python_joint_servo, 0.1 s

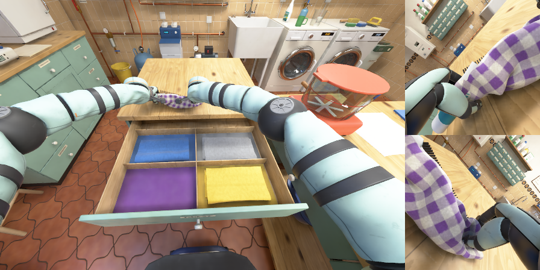R joints 107 17 -100 40 75 -47 80, 781 3 836, 26 1 -97, 96 5 26, 1, tips 12 31 105, 18 44 106, 4 44 106. L joints 98 46 -88 64 63 -47 77, 780 183 837, 26 0 -97, -97 0 -26, 5, tips 13 -34 102, 17 -51 104, 4 -52 104. Torso joints 139. Base. Head -3 34. Camera 222 -4 1241, 64 -4 -77, -5 -100 1
right.servo_j([1.875, 0.301, -1.750, 0.695, 1.304, -0.821, 1.397])
right.gripper.move(0.001)
right.move_thumb(0.012, 0.031, 0.105)
right.move_index(0.018, 0.044, 0.106)
right.move_middle(0.004, 0.044, 0.106)
left.servo_j([1.708, 0.811, -1.540, 1.117, 1.101, -0.823, 1.348])
left.gripper.move(0.005)
left.move_thumb(0.013, -0.034, 0.102)
left.move_index(0.017, -0.051, 0.104)
left.move_middle(0.004, -0.052, 0.104)
torso.move(0.139)
base.move(0.000, 0.000, 0.000)
head.move(-0.052, 0.600)

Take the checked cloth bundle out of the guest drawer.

right.servo_j([1.872, 0.296, -1.743, 0.684, 1.319, -0.825, 1.378])
right.gripper.move(0.000)
right.move_thumb(0.013, 0.034, 0.104)
right.move_index(0.018, 0.045, 0.105)
right.move_middle(0.004, 0.046, 0.105)
left.servo_j([1.710, 0.808, -1.540, 1.109, 1.114, -0.824, 1.336])
left.gripper.move(0.002)
left.move_thumb(0.013, -0.036, 0.101)
left.move_index(0.017, -0.048, 0.103)
left.move_middle(0.004, -0.051, 0.104)
head.move(-0.052, 0.602)
